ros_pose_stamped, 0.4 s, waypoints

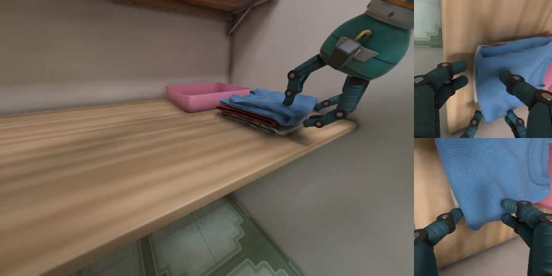R 583 -255 875, 35 36 -86, 69 53 50, 52, tips 0 -37 145, 12 33 147, -12 33 147. L 478 -181 871, 45 18 -88, 69 56 47, 42, tips 0 30 146, 12 -29 147, -12 -28 147. Base. Head 2 28. Camera 189 3 954, 88 3 -47, 3 -100 0
right_pose: {position: {x: 0.5827, y: -0.2551, z: 0.8750}, orientation: {x: 0.420, y: 0.869, z: 0.247, w: 0.085}}
right_gripper: {position: 0.0525}
right_thumb: {thumb_x: 0.0000, thumb_y: -0.0365, thumb_z: 0.1453}
right_index: {index_x: 0.0115, index_y: 0.0329, index_z: 0.1467}
right_middle: {middle_x: -0.0115, middle_y: 0.0332, middle_z: 0.1465}
left_pose: {position: {x: 0.4784, y: -0.1805, z: 0.8709}, orientation: {x: 0.431, y: 0.867, z: 0.187, w: 0.164}}
left_gripper: {position: 0.0417}
left_thumb: {thumb_x: 0.0000, thumb_y: 0.0303, thumb_z: 0.1457}
left_index: {index_x: 0.0115, index_y: -0.0288, index_z: 0.1465}
left_middle: {middle_x: -0.0115, middle_y: -0.0281, middle_z: 0.1466}
base: {forward: 0.0000, left: 0.0000, turn_left: 0.000}
head: {pan: 0.034, tilt: 0.489}

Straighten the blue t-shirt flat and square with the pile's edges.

right_pose: {position: {x: 0.5828, y: -0.2546, z: 0.8767}, orientation: {x: 0.420, y: 0.870, z: 0.246, w: 0.084}}
right_gripper: {position: 0.0529}
right_thumb: {thumb_x: 0.0000, thumb_y: -0.0353, thumb_z: 0.1454}
right_index: {index_x: 0.0115, index_y: 0.0346, index_z: 0.1467}
right_middle: {middle_x: -0.0115, middle_y: 0.0348, middle_z: 0.1465}
left_pose: {position: {x: 0.4786, y: -0.1805, z: 0.8710}, orientation: {x: 0.431, y: 0.867, z: 0.187, w: 0.164}}
left_gripper: {position: 0.0426}
left_thumb: {thumb_x: 0.0000, thumb_y: 0.0309, thumb_z: 0.1459}
left_index: {index_x: 0.0115, index_y: -0.0296, index_z: 0.1467}
left_middle: {middle_x: -0.0115, middle_y: -0.0289, middle_z: 0.1461}
head: {pan: 0.033, tilt: 0.489}
